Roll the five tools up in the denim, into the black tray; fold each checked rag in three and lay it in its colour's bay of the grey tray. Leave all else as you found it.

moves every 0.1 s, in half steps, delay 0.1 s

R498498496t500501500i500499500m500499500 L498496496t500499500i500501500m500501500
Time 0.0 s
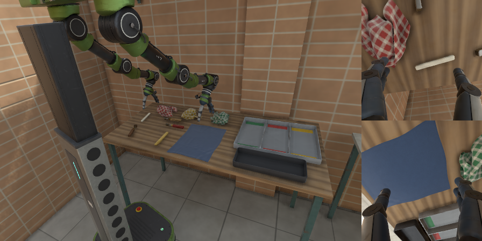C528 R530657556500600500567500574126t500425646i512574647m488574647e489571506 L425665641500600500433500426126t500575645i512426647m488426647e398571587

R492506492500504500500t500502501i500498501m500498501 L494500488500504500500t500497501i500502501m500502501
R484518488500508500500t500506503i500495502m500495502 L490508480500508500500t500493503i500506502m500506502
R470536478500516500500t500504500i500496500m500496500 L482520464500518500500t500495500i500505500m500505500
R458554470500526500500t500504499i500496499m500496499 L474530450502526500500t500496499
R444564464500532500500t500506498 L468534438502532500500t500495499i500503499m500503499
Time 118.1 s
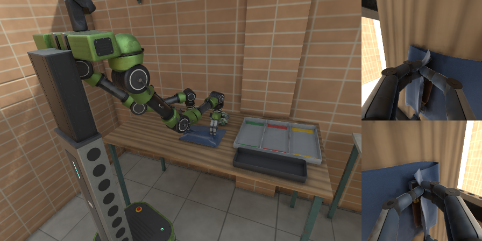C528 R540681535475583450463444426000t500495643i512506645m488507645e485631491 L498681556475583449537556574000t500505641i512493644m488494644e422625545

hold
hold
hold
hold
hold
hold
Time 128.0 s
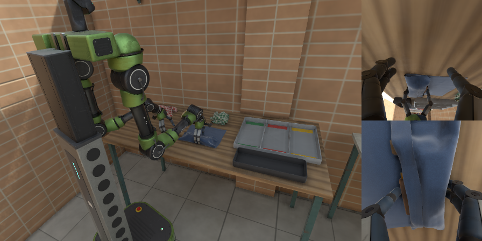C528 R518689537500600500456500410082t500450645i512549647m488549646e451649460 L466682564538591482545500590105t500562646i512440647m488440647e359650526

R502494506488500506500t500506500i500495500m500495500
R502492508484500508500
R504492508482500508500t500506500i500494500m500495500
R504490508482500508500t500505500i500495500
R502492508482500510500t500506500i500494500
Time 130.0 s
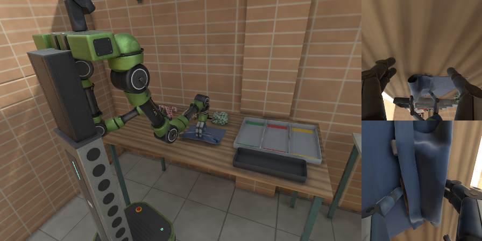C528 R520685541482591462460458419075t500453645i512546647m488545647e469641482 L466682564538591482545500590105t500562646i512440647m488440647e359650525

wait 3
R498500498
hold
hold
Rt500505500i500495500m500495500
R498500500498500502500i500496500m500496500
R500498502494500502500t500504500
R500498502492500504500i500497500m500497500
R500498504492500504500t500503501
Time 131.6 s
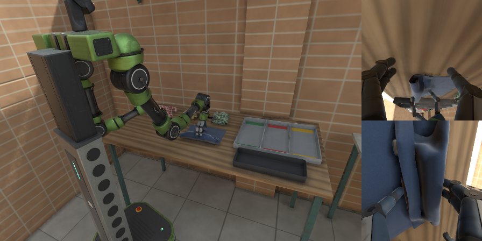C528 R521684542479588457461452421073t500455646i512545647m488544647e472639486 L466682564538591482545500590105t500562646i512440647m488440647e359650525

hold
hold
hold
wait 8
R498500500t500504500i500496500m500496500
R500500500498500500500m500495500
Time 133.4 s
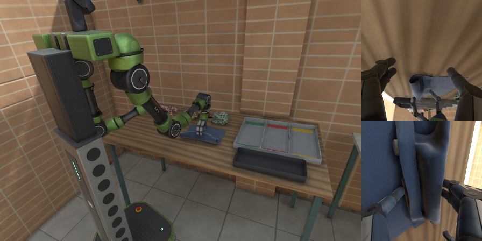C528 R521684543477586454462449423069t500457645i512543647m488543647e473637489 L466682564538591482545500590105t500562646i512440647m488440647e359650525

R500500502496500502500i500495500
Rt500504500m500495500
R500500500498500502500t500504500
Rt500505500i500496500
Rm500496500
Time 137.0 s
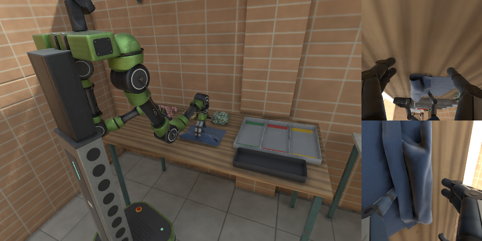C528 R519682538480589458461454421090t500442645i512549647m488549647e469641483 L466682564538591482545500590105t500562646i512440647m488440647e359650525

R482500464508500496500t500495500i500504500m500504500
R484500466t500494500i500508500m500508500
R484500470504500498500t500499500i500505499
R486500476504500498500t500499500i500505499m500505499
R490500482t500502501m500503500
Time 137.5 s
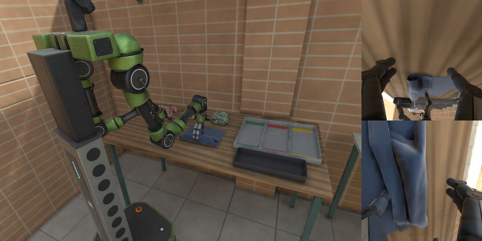C528 R516682532482591463460458418110t500431644i512559647m488559647e464644476 L466682564538591482545500590105t500562646i512440647m488440647e359650525

R492500486t500504501
Rt500505502i500501500m500501500
Rt500506502
Rt500506502
Rt500506501
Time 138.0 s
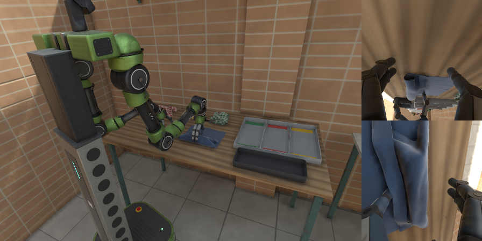C528 R515682530482591464459460418109t500435645i512561646m488561647e462645473 L466682564538591482545500590105t500562646i512440647m488440647e359650525

hold
Rt500505500
hold
hold
hold
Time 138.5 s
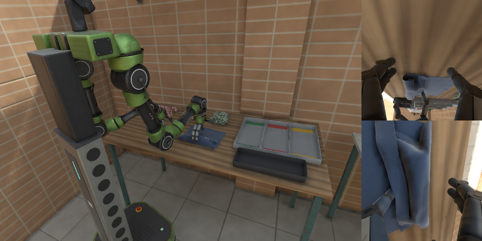C528 R515682530482591463459459418104t500440646i512561646m488561647e462645473 L466682564538591482545500590105t500562646i512440647m488440647e359650525

Rt500501500
hold
Rt500499500
hold
hold
hold
Rt500499500
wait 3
R498494506
R498490512
R498480518
R496472518
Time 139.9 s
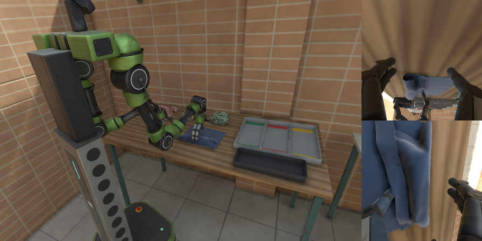C528 R515682531482591463459459418106t500438646i512561646m488561647e463645474 L466682564538591482545500590105t500562646i512440647m488440647e359650525

R494464510
R492460500
R488464486
R486474474
R482486464
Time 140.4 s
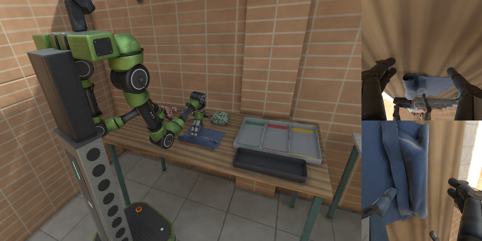C528 R514675532482591464459459418106t500438646i512561646m488561647e463645476 L466682564538591482545500590105t500562646i512440647m488440647e359650525

R480496462
R482508468
R488516478
R494518486
R496516492
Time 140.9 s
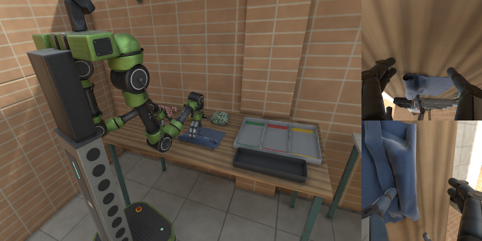C528 R511675526482591464459459418106t500438646i512561646m488561647e460646471 L466682564538591482545500590105t500562646i512440647m488440647e359650525

R498512496
R498506498
hold
hold
R500498502
R502500506
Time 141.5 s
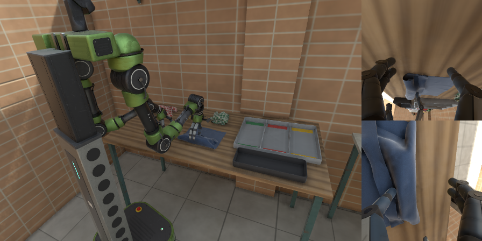C528 R510677525482591463460459418106t500438646i512561646m488561647e459647470 L466682564538591482545500590105t500562646i512440647m488440647e359650525

R504500510
R506500514
R506500516
R506502516
R506504516
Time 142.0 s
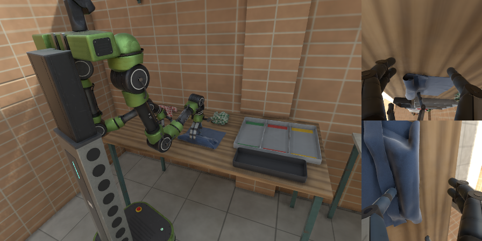C528 R511678527482591463460459418106t500438646i512561646m488561647e460646472 L466682564538591482545500590105t500562646i512440647m488440647e359650525

R506506516
R506510512
R504512510
R504516510
R504516510
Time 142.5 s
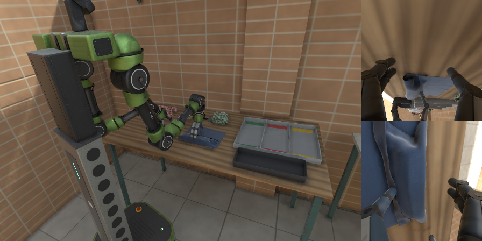C528 R513679530482591463460459418106t500438646i512561646m488561647e462645474 L466682564538591482545500590105t500562646i512440647m488440647e359650525

R504514510
R506510512
R506506516
R508502516
R508500518
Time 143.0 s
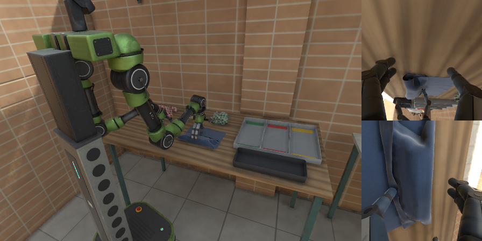C528 R514682533482591463460459418106t500438646i512561646m488561647e463645475 L466682564538591482545500590105t500562646i512440647m488440647e359650525

R508500516
R506500516
R506500514
R504498510
R502498508
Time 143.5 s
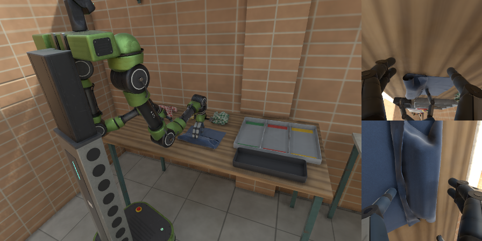C528 R516682536482591463460459418106t500438646i512561646m488561647e465644478 L466682564538591482545500590105t500562646i512440647m488440647e359650525

hold
R500498502
hold
hold
R502482500504500498500i500499500 L512492504502500504500t500497500i500503500m500503500
R508466502506500498500t500505501i500496501m500496501 L528482510504502510500i500502500m500502500
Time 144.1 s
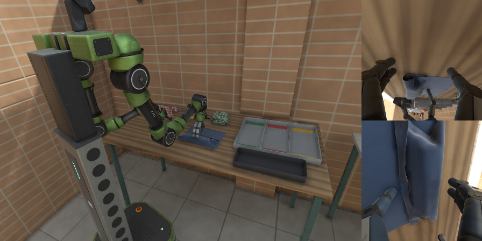C528 R516682537482591463460459418106t500438646i512561646m488561647e466643479 L466682564538591482545500590105t500562646i512440647m488440647e359650525

R522444510512502494500t500503500i500496500m500497500 L550470518508504516500t500488501i500509501m500509501
R536436516516502492500t500508500i500491500m500491500 L568462524512504522500t500495500i500506500m500506500
R556448526518502490500t500510500i500489500m500489500 L584462530514504526500t500490500i500511500m500511500
R572472532520502488500t500511500i500488500m500489500 L594468532514504526500t500491499i500510499m500510499
R584492538522504488500t500511500i500488500m500489500 L600480534512504526500t500490499i500511499m500511499
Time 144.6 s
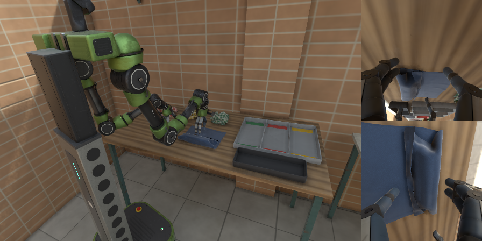C528 R522673540486595471457468416090t500446646i512553647m488553647e468642480 L476677568527595486546500589088t500553646i512448647m488448647e374649531

R590504538524504488500t500511500i500488500m500489500 L604492534510504524500t500489500i500511500m500511500
R592508540524504486500t500511500i500488500m500488500 L604502534510502522500t500488500i500512500m500512500
R592512540524504486500t500512500i500488500m500488500 L602508532510502520500t500488500i500512500m500512500
R592514538524504486500t500512500i500488500m500488500 L602510532510502520500t500488500i500512500m500512500
R588520536524504488500t500512500i500488500m500488500 L598512534508502520500t500488500i500512500m500512500
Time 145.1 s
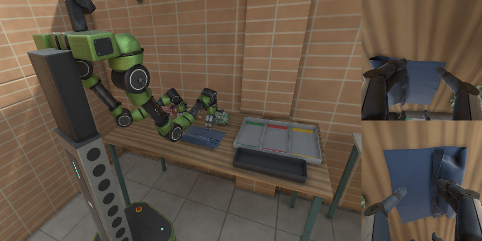C528 R540674548493599486453484413056t500462646i512535647m488537647e475639483 L496676575510599492548502588054t500536646i512465647m488465647e401640538

R568534528518504490500t500510500i500492500 L584520528506502516500t500496500i500502500m500502500
R544546520512502492500t500509498i500494499m500493499 L564528522506500512500t500490497i500508498m500508498
R520548510t500504500i500497500m500497500 L538534512t500496500i500503500m500503500
R506540502t500506498i500496499m500495499 L516532506t500494498i500505499m500505499
R498524500t500512496i500490497m500490497 L504522502t500487496i500510498m500510498
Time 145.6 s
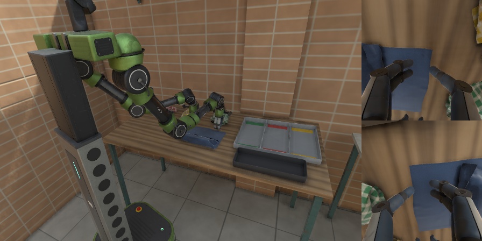C528 R553681554498600497451496413030t500477645i512523646m488524646e480636484 L512681580499600497549504587029t500522644i512476646m488476646e420628543

R496512498t500502500i500498500m500498500 L498512500t500499500i500501500m500501500
Rt500505499i500495499m500495499 Lt500493499i500506499m500505499
Rt500493503i500504502m500503502 Lt500507503i500497502m500497502
hold
Rm500503501
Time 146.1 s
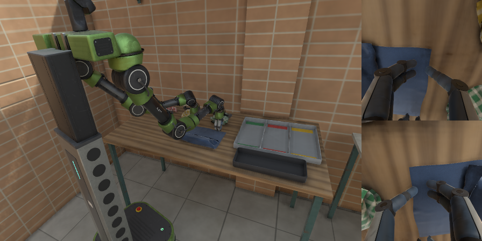C528 R553684554499600498451497413018t500483644i512518645m488518646e480636484 L513684580499600497549503587017t500516644i512482645m488482645e421627543

R498498500
hold
Lt500501500
hold
R496496502 L496496500
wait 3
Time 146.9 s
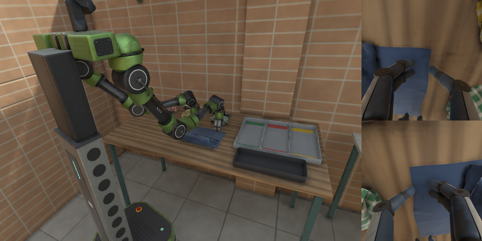C528 R553684554499600498451497413026t500478646i512521647m488521647e480636484 L513684580499600497549503587026t500522645i512479647m488479647e421627543

hold
R500502502t500501500i500499500m500499500 L496504500500502500500t500499500i500501500
R500508502502500500500 L496510498t500500501m500501500
R500516504t500505498i500497499m500497499 L496518496t500497499i500503499m500503499
R500522504t500501500i500499500m500499500 L496522496t500498500i500501500m500501500
R500522502t500501500 L496524496
R498520502 L498522498
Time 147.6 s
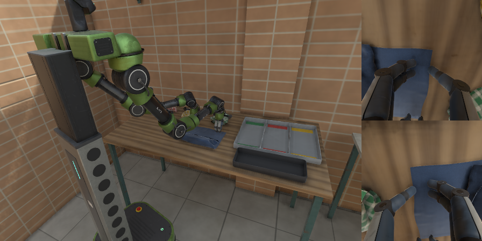C528 R554687555499600498451498413022t500480645i512519646m488519646e480636484 L513686580499600497549503587023t500521645i512481646m488481646e421627543

R498516500 L498518498
R498512500 L498512500
L496506500
Lt500501500
Rt500499500
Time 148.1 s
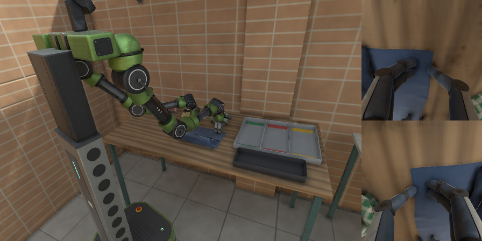C528 R554689555499600499451498413022t500480645i512520647m488520647e480636484 L513689580499600498549503587022t500519645i512480647m488480647e421627543

hold
Lt500502501
hold
R496504498t500501500i500498500m500498500 L496504498t500499500i500502499m500502499
Rt500506498i500495498m500495498 Lt500495498i500506498m500506498
R496504496t500512496i500490497m500490497 L494506496t500488496i500510497m500510497
R496504494t500519492i500486495m500486495 L494504494t500483493i500514495m500514495
R496502494t500519491i500485494m500484494 L492502494t500485494i500513496m500512496
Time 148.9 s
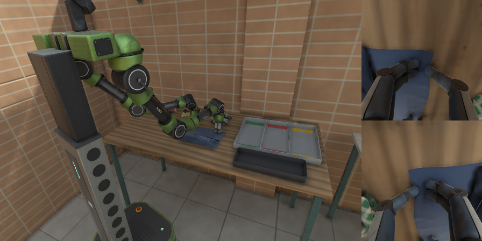C528 R554690555499600498451498413010t500487643i512514645m488514645e480636484 L513690580499600498549503587009t500512642i512487645m488487645e421627543

R494500494t500513494i500488496m500488496 L494500494t500486494i500513496m500512496
Rt500507498 L494498494t500492497
R494496494t500505499i500494499m500493498 Lt500495499i500506499m500506499
Rt500507498i500492498m500492498 L494498496
R496498494i500493498 L494498496t500496500i500504499m500504499
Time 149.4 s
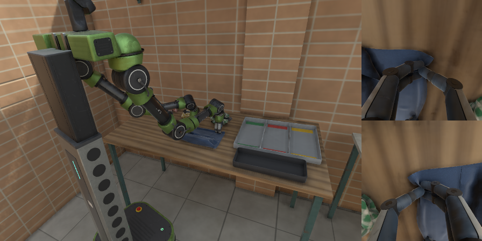C528 R553690554499600498451498413000t500497640i512506643m488507643e480637483 L512690579499600497549503587000t500503639i512496643m488495643e420628542

R496498496t500509496i500491496m500490496 Lt500495498i500505498m500506498
R494500494t500509496i500491496m500491496 L494500496t500495498
Rt500512494i500488495m500488495 L496500494t500489494i500510495m500511495
R494500494t500513493i500488494m500487494 L496500494t500488494i500512495m500512495
Ri500487494
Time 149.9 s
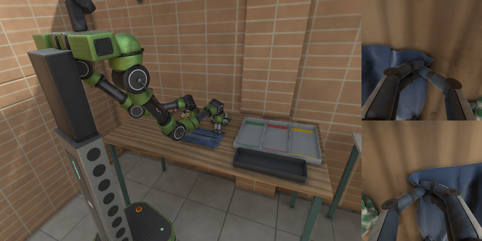C528 R553690553499600498451498413000t500497640i512505644m488505644e479637483 L512690578499600497549503587000t500502640i512497643m488496643e420628542

Rt500513493 L496498498t500488494i500511495
Lt500487493i500511494m500512494
Li500512494
Rm500487494
Lm500513494
Lt500487493
hold
Rt500514493
hold
Ri500487494
R498494498 L496494498
R496486498502500498500 L496486496502500498500
R496476496504500498500t500514492i500486493 L494476494506500498500
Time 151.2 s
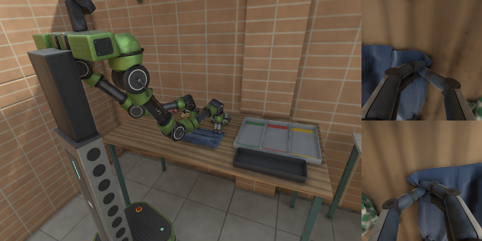C528 R552690553499600498451498413000t500498641i512505644m488505644e479638482 L511690577499600497549503587000t500501640i512498644m488497644e419629541

R494466496508500496500m500486494 L494466490508500496500t500487493
R494458494508500496500t500513493m500487494 L492460488508500496500
R492456492508500496500 L492458486508500496500i500513494
R492458488508500496500i500487494 L490460486508500496500t500507505i500498503m500498503
R490460484508500496500 L488462484508500496500t500505505i500499503m500500503
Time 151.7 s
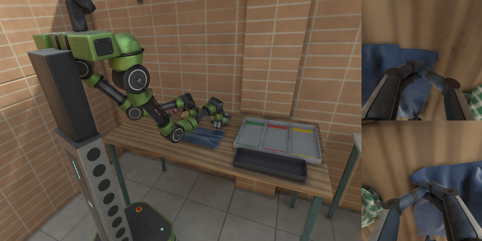C528 R552684552501600503451503413000t500500640i512503644m488503644e477639480 L511684576501600502549498587000t500501640i512497644m488497644e417631539

R488462482m500487493 L488462482506500496500t500503504i500499502m500499502
R488462480506500496500t500513492 L488462480506500496500t500495498i500506497m500506497
R486464478506500498500i500487493 L486464478506500498500t500487493i500512494m500512494
R486464478508502496500 L486466478506500498500t500484491i500515493m500515493
R484464476 L486466476506500498500t500480487i500518490m500518490
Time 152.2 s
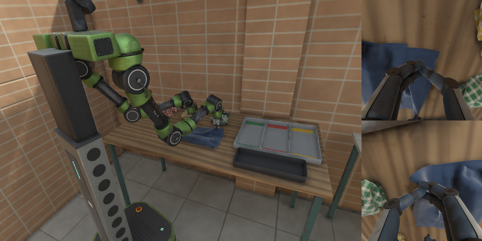C528 R550677549503600508451508413000t500500640i512503644m488503644e474641476 L509677572504600507549493587000t500503643i512497646m488497646e414634537

R484466474506500496500 L486466474506500496500t500482489i500517491m500517491
R486466474506500496500 L484466474506500496500t500485492i500514493m500514493
R486466474506500496500 L484466476506500496500t500484491i500515492m500515492
R486464476506500498500 L486466476506500496500t500485491i500514492m500514492
R486464478506500498500 L486466478506500498500t500488493i500512494m500512494
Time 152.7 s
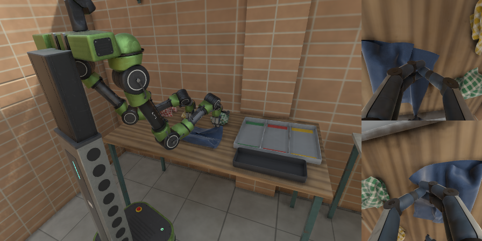C528 R548670544506599512451514414000t500500640i512503644m488503644e470644472 L507670567506599511549488586000t500501643i512499646m488499646e411636534

R488468480 L488468480506500498500
R488472484504500498500 L490470484t500487492i500513493m500513493
R492476488 L492476488t500487492i500512493m500512493
R492480490 L494482492502500500500
L494488494t500486492i500514493m500513493
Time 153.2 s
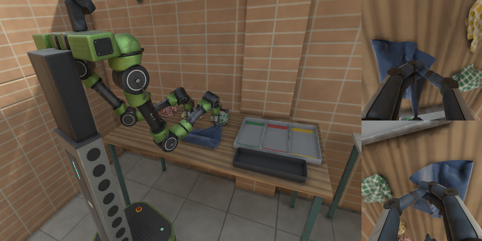C528 R546664540507599515451517414000t500500640i512503644m488503644e468645470 L505664564507599514549484586000t500501642i512499646m488499646e409637532

Lt500484490i500515491m500515491
hold
L498498500
R498498500 Lt500483489i500516491m500516491
hold
R500502502 L496498498t500485492i500514493m500514493
R502508508 L496498494496500500500t500496497i500504497m500504497
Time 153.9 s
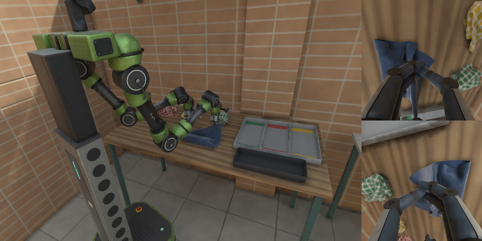C528 R546663539507598516451517414000t500500640i512503644m488503644e468645470 L505663563507599515549484586000t500500642i512499645m488499645e410637531

R504518516496500500500 L494500488490500502500t500510503i500492501m500492501
R508528524494500502500 L492500482486500502500t500518503i500485501m500485501
R510536530492498504500 L492500478482502504500t500513503i500489501m500489501
R512540534492498504500 L490502474480502504500t500516502i500485501m500485501
R512544536492498504500 L492500474478502504500t500506501i500493501m500493501
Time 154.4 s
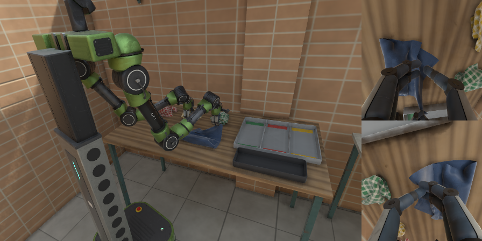C528 R547668543506599512451514414000t500500640i512503644m488503644e471643473 L504663560506600507549491586011t500515645i512487646m488487646e410636532

R514544534490500504500 L490500474478500504500t500512500i500488500m500487500
R514546534490500504500 L490500474478500504500t500506500i500494500m500494500
R514544532490500504500 L490500472480502506500t500513500i500487500m500487500
R512546530490500504500 L492500472480502506500t500505500i500495500m500495500
R512544530490500504500 L492500472480502506500t500511500i500488500m500488500
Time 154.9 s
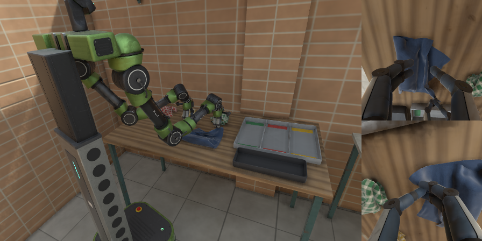C528 R550677549503600506451507413000t500500640i512503644m488503644e475641477 L503664555503600494550504587035t500527646i512475647m488475647e411636533

R510544526492500502500 L492502474480502504500t500505500i500494500m500495500
R508540522494500502500 L492502478482502504500t500512500i500487500m500488500
R506534516 L492502482484502502500t500505500i500495500m500495500
R504526512 L494500486488502502500t500512500i500488500m500488500
R500518506 Lm500491500
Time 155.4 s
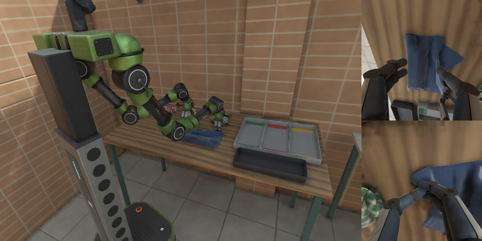C528 R553685554500600501451501413000t500500640i512503644m488503644e479638482 L501664550499598481551516584061t500540646i512461647m488462647e412635533

Lm500492500
L496498498498500500500
hold
hold
hold
hold
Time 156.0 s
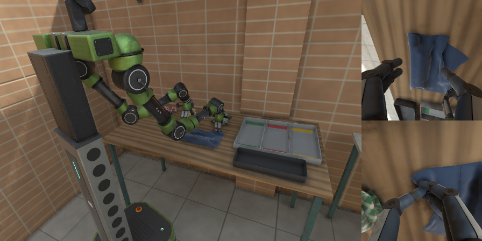C528 R553688555500600501451501413000t500500640i512503644m488503644e479637483 L501664549499598478551520584078t500548646i512453647m488453647e412635534

hold
Rt500510495i500490495m500490495
Rt500496500i500502499m500502499
Rt500482504i500514502m500515502
Rt500479505i500517502m500517502
Ri500515503m500515503
